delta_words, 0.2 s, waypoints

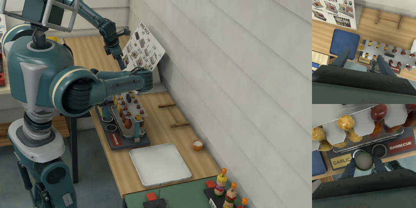R -139 1118 1563, 32 94 9, 29 -1 -96, 49. L -95 905 1681, 26 92 30, 38 18 -90, 80. Base. Camera 1209, 5 56 83, 100 -9 0

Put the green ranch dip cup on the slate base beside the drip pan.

R right 4 down 18 away 19 ccw 3 close 2 L right 0 B500500500
